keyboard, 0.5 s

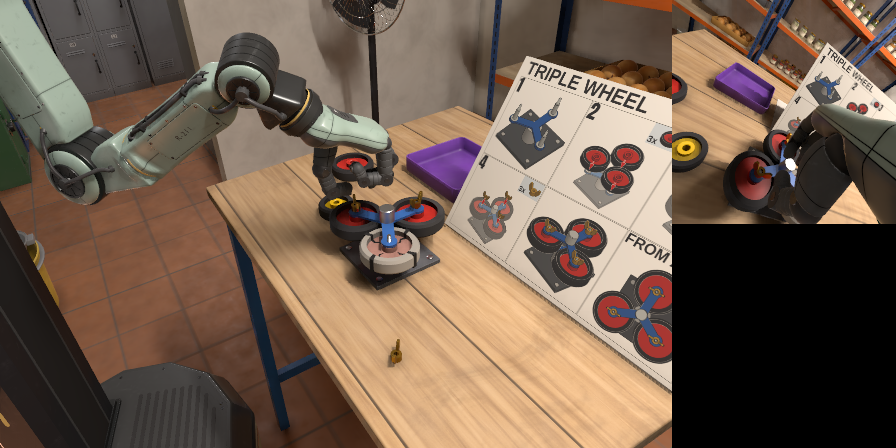R 2 417 679, 7 100 2, 95 -7 30, 10, tips 22 36 128, 23 77 131, 8 52 90, -14 48 80. Camera 1377, -5 57 82, 100 9 0

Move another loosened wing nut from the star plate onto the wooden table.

> f12 w1 z6 thumb 0 -5 1 index -1 5 1
